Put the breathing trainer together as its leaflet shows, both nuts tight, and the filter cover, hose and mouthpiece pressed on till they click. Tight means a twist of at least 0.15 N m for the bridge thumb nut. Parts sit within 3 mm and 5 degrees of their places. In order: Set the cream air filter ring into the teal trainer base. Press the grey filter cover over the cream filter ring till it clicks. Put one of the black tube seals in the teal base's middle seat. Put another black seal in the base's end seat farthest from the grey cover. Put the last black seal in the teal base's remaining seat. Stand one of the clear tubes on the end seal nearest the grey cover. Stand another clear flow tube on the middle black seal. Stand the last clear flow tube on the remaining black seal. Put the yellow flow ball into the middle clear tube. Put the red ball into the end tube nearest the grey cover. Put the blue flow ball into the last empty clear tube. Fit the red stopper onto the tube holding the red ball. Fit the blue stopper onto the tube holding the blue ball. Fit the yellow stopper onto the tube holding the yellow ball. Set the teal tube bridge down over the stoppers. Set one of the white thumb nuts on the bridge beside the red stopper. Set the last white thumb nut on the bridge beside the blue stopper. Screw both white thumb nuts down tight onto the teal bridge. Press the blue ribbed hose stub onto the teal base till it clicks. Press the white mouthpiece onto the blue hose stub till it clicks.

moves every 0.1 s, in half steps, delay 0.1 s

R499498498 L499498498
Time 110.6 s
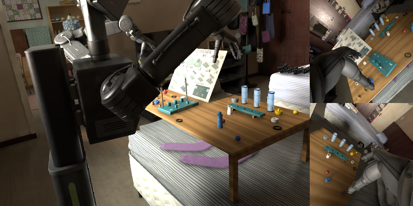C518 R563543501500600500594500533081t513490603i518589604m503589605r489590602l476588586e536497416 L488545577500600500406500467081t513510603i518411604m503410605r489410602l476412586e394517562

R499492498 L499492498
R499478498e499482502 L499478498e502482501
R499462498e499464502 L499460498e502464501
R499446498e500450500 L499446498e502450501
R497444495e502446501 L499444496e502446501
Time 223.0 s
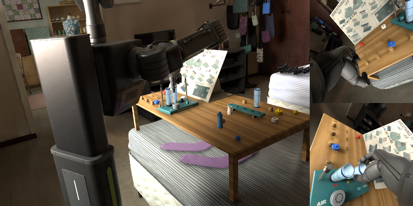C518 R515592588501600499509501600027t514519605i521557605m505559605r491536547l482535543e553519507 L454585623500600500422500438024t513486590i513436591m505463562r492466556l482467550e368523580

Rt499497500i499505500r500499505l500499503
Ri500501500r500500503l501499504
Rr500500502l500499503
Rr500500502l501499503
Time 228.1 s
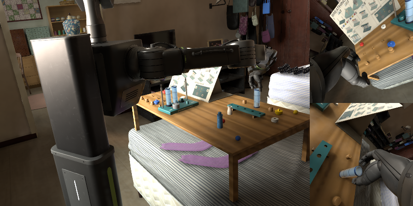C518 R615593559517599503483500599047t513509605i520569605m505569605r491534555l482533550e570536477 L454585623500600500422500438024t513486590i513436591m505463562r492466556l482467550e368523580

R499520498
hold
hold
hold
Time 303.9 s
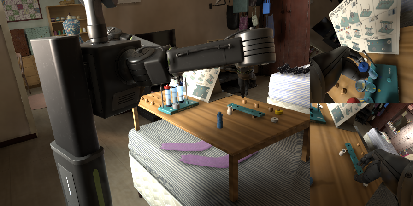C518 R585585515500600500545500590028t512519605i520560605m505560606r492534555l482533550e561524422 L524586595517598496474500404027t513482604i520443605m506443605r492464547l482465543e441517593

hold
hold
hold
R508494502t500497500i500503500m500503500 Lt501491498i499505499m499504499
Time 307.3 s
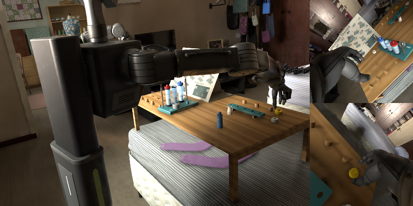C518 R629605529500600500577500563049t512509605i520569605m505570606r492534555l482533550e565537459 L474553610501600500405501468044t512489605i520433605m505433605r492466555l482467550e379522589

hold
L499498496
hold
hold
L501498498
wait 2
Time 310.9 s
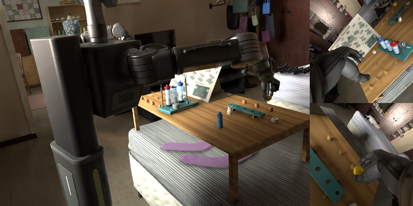C518 R616596535501600500569499572026t513518604i520556605m506558605r492534551l482533546e565530455 L474552610501600500405501468044t512489605i520433605m505433605r492466555l482467550e379521589

R365468566499466502500r500500498l500501498e495470515
R365470566499466502500
R363472565499466502500
R365472566500464500500r500501499l500501499
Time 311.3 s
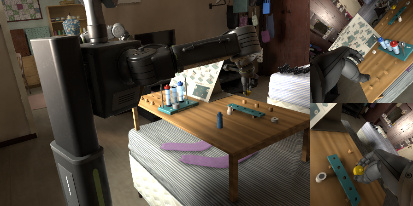C518 R596591546501600500556500583026t513518604i520556605m506558605r492534549l482534543e565525456 L474552610501600500405501468044t512489605i520433605m505433605r492466555l482467550e379522589

R365472568502464501500e489480543
R365472568502462501500e487480550
R365472566499462502500e483480555
R366474564499464502500r499501499e481486561
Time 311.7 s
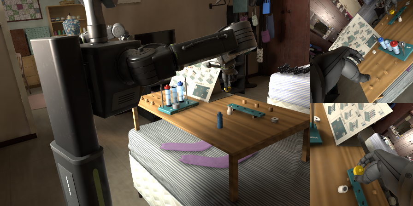C518 R576587557501600500539499592026t513518604i520556605m506558605r492535548l482535543e563521462 L474552610501600500405501468044t512489605i520433605m505433605r492466555l482467550e379522589

R368472564499464502500e478490564
R368472564502464501500e475490568
R368472564502466501500e470490570
R368472564502466501500e465488575
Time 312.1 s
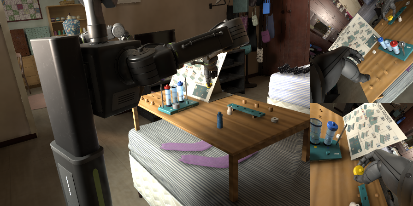C518 R555583567501600500520500598026t513518604i520556605m506558605r491536547l482535543e560519471 L474552610501600500405501468044t512489605i520433605m505433605r492466555l482467550e379522589

R368472564499468502500
R369472565500468500500
R374476562500472500500
R380480558502474501500
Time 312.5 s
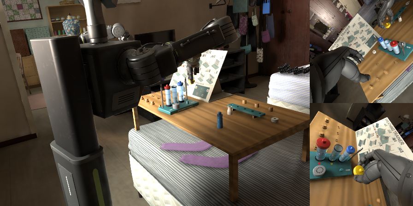C518 R535579578501600500503500600026t513518604i520556605m506558605r491536547l482535543e555517482 L474552610501600500405501468044t512489605i520433605m505433605r492466555l482467550e379522589

R395488550502480501500e453502565
R410498542501484502500e455502557
R435510528e466508544
R457520518
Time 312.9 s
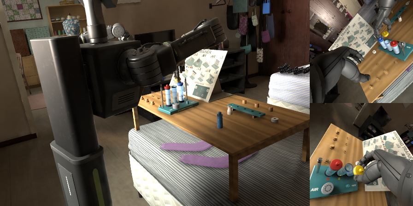C518 R519577586500600500492500600026t513518604i520556605m506558605r491536547l482535543e548517493 L474552610501600500405501468044t512489605i520433605m505433605r492466555l482467550e379522589

R477522508
R489518503
R496512499
hold
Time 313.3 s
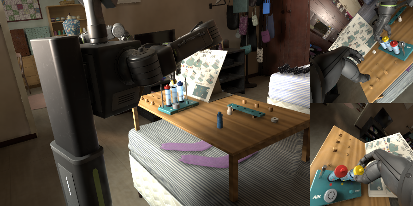C518 R515580588500600500491500600026t513518604i520556605m506558605r491536547l482535543e545519497 L474552610501600500405501468044t512489605i520433605m505433605r492466555l482467550e379522589

hold
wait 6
R502498494
Rt502515497r500501500
hold
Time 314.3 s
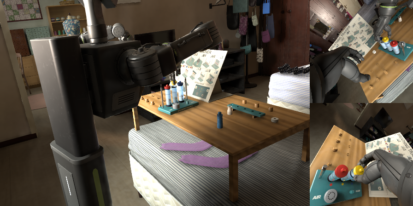C518 R515581588500600500491500600026t513518604i520556605m506558605r491536547l482535543e545519497 L474552610501600500405501468044t512489605i520433605m505433605r492466555l482467550e379522589

hold
hold
hold
R499502498
R499506498
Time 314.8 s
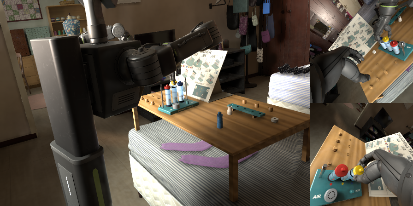C518 R515581588500600500491500600026t513518605i520556605m506557605r491536547l482535543e545519497 L474552610501600500405501468044t512489605i520433605m505433605r492466555l482467550e379522589

R499510498
R499510498
R499512498
R499512498
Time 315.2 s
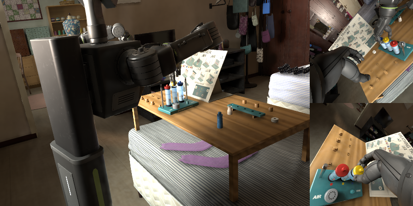C518 R515582588500600500491500600026t513518605i520556605m506557605r491536547l482535543e545520497 L474552610501600500405501468044t512489605i520433605m505433605r492466555l482467550e379522589

R499514498
R499514496
R499514496
R501512496
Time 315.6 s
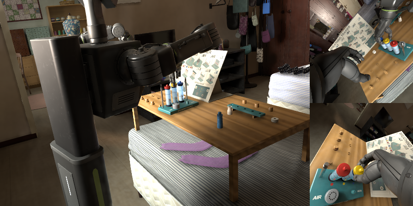C518 R515584588500600500491500600026t513518605i520556605m506557605r491536547l482535543e545521497 L474552610501600500405501468044t512489605i520433605m505433605r492466555l482467550e379522589

hold
Rm499493498
R501498498
hold
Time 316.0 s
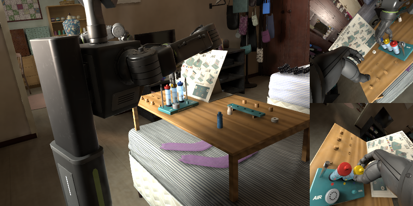C518 R515586588500600500491500600026t513518605i520556605m506557605r491536547l482535543e545522497 L474552610501600500405501468044t512489605i520433605m505433605r492466555l482467550e379522589

hold
hold
hold
Rt500515497
Rt500510498i500496499m500495499
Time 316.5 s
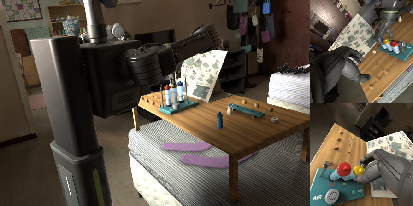C518 R515585588500600500491500600026t513518605i520556605m505557605r491536547l482535543e545522497 L474552610501600500405501468044t512489605i520433605m505433605r492466555l482467550e379522589

Rt500502500i500499500m500499500
Rt500499500i500501500m500501500
Rt500499500i500501500m500501500
Rt500498500i500502500m500502500
Rt500498500i500503500m500503500
Rt500494500i500508500m500507500r500500501l500500501
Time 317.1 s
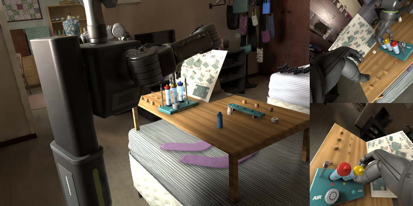C518 R515586588500600500491500600030t513516605i520558605m505559606r491536547l482535543e545522497 L474552610501600500405501468044t512489605i520433605m505433605r492466555l482467550e379522589

Rt500495500i500508500m500507500r500498505l501498504
Rt500497500r500499503l500499503
Rr500499505l500498504
Rr500499504l500500502
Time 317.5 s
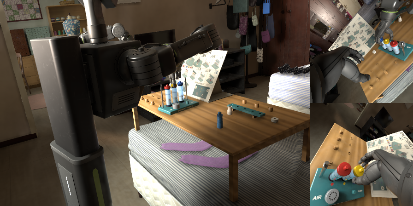C518 R515586588500600500491500600043t513511605i520566605m505567606r491535551l482534546e545522497 L474552610501600500405501468044t512489605i520433605m505433605r492466555l482467550e379522589

hold
R499496496m500500499l501500501
R499486496t500501500r500500501l500500501
R501472496l500500501
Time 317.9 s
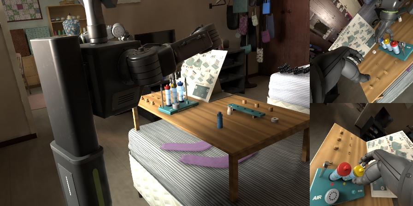C518 R515586588500600500491500600044t513511605i520567605m505567606r491534554l482534548e545522497 L474552610501600500405501468044t512489605i520433605m505433605r492466555l482467550e379522589

R504448495501504498500r500500501l500500501
R514434490500510500500t500497500i500504500m500504500
R535436475500518500500
R562452460500526500500e525464458
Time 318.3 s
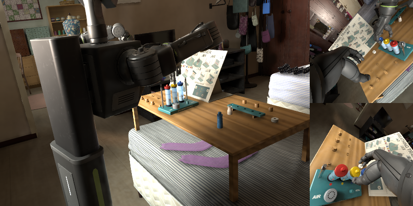C518 R516580588500600500493500600045t513511605i520568605m505568605r491534555l482534549e545519496 L474552610501600500405501468044t512489605i520433605m505433605r492466555l482467550e379522589

R589480448500534500500e536474444
R607508438500540500500e539484439
R617528433500546500500e539494439
R617538431500548500500
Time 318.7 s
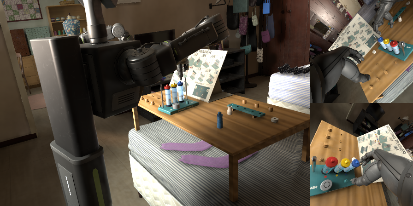C518 R525574583500600500506500600050t513508605i520571605m505571605r491534556l482533549e550514488 L474552610501600500405501468044t512489605i520433605m505433605r492466555l482467550e379522589

R617542431500550500500
R615542432498550499500
R612542434498552499500
R610542435499550498500e524516457
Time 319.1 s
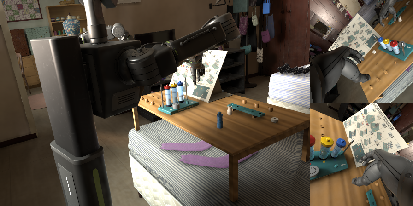C518 R545581571500600501534500594050t513508605i520571605m505571605r491534556l482533549e556515479 L474552610501600500405501468044t512489605i520433605m505433605r492466555l482467550e379522589

R610544433499550498500e521518458
R612542434501550498500e520522462
R615544432501552498500e518522462
R617544431500552500500
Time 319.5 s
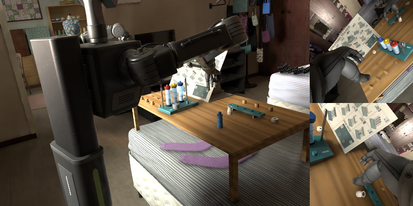C518 R562588561500600500558500582050t513508605i520571605m505571605r491534556l482533549e560518471 L474553610501600500405501468044t512489605i520433605m505433605r492466555l482467550e379522589

R617546431500548500500
R615546432498546499500
R607544438499540498500
R592542444499534498500e507524485
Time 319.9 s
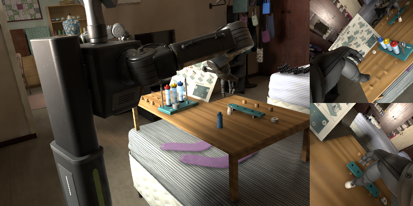C518 R578594553500600500575500566050t513508605i520571605m505571605r491534556l482533549e562522465 L474552610501600500405501468044t512489605i520433605m505433605r492466555l482467550e379522589

R574538456501524498500
R554536466501516498500
R534530479
R519522487
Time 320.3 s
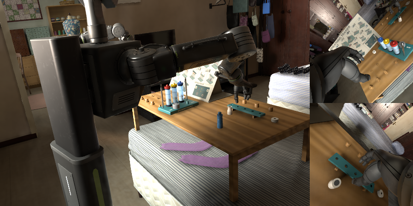C518 R593601544500600500586500551050t513508605i520571605m505571605r491534556l482533549e564526463 L474552610501600500405501468044t512489605i520433605m505433605r492466555l482467550e379522589

hold
hold
hold
hold
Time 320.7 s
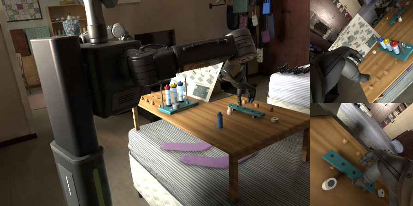C518 R596604543501600499587500549050t513508605i520571605m505571605r491534556l482533549e564528463 L474552610501600500405501468044t512489605i520433605m505433605r492466555l482467550e379522589

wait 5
R498500499
hold
hold
hold
R499510498
R499522498
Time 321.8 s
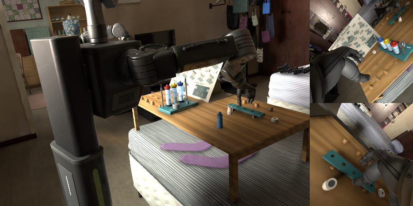C518 R595604543501600500587500550050t513508605i520571605m505571605r491534556l482533549e564528463 L474552610501600500405501468044t512489605i520433605m505433605r492466555l482467550e379522589

R497534497
R497540497
R497536497
R499526498
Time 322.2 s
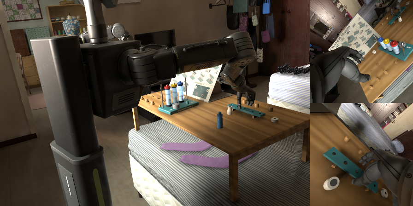C518 R595608543501600499587500550050t513508605i520571605m505571605r491534556l482533549e564530464 L474552610501600500405501468044t512489605i520433605m505433605r492466555l482467550e379522589

R499516498
hold
R499502498
Rt500502500i500497500m500497500l501499501
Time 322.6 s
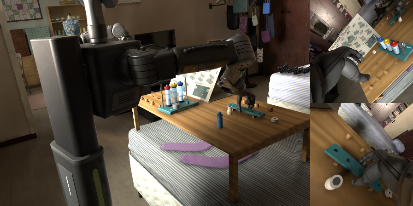C518 R595612543501600499587500550050t513508605i520571605m505571605r491534556l482533549e564532465 L474552610501600500405501468044t512489605i520433605m505433605r492466555l482467550e379522589

Rt500505500i500495500m500495500
Ri500495500
Rt500504500i500495500m500495500
Rt500504500i500495500m500495500
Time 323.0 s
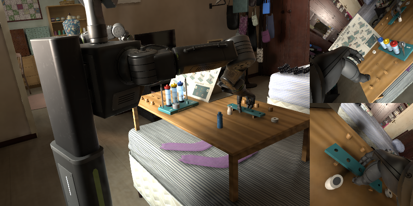C518 R595612543501600500587500550043t513511605i520567605m505567605r491534556l482533550e564532465 L474552610501600500405501468044t512489605i520433605m505433605r492466555l482467550e379522589

Rt500504500i500495500m500495500
Rt500505500i500495500m500495500
Rt500505500i500494500m500495500
Rt500501500i500499500m501500500
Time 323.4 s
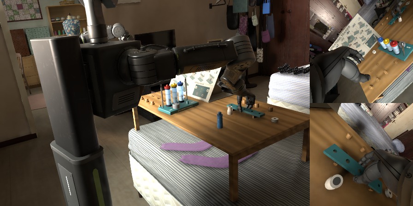C518 R595612543501600500587500550032t513516605i520561606m505561605r491534556l482533550e564532465 L474552610501600500405501468044t512489605i520433605m505433605r492466555l482467550e379522589

R499490498t500508498i499497499m500498499r500500499l500500499
R498480499t501516496i499494498m500495498r500500497l500500498
R491462503500494500500t501519495i499491498m500492497e500476500
R476448509500488500500l501500498
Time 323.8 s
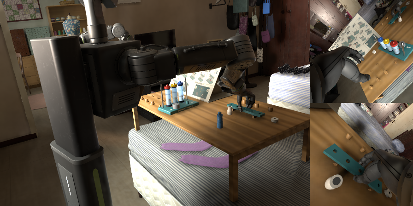C518 R595611543501600499587500549030t513518604i520560605m505561605r492534555l482533549e564532464 L474552610501600500405501468044t512489605i520433605m505433605r492466555l482467550e379522589

R454440521500476500500i499489497m500490497r500500498l501501498
R436438533500466500500r500500498
R421444541500456500500t502518496i498490498r500500498l500500498
R413448545499450502500e493466508
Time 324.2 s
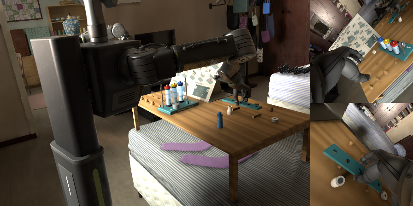C518 R590603546501600500582499558029t513518604i521559605m506560605r492534552l483533547e564527463 L474552610501600500405501468044t512489605i520433605m505433605r492466555l482467550e379521589

R411456544499448502500t502519495m499492497r500500498l500500498e492468514
R413458545499446502500
R416462543500446500500m499492498r500501498l500501498
R418462542500446500500
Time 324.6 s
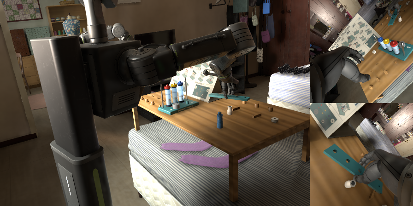C518 R577596553501600499563500577029t513518605i520559605m505559605r492534550l482533545e563522465 L474553610501600500405501468044t512489605i520433605m505433605r492466555l482467550e379522589

R418464542502446501500
R420464543502446501500r500501499l500501499
R421464541502448501500e488484526
R423464539499448502500e486486531
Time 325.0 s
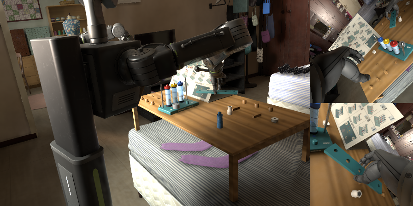C518 R564591560501600500539500592029t513518604i520560606m505560605r492535548l482534543e561519468 L474552610501600500405501468044t512489605i520433605m505433605r492466555l482467550e379522589

R421464539499446502500e486490533
R423464539499446502500m500491497r500501499
R421464539502446501500
R421464541502446501500
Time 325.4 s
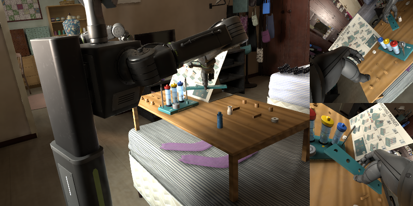C518 R552586567501600499511501599029t513518604i520560606m505560605r492536547l482535543e559517473 L474552610501600500405501468044t512489605i520433605m505433605r492466555l482467550e379522589

R419464540502446501500
R418464542502446501500
R416462543502446501500
R411462544501448502500e470516558
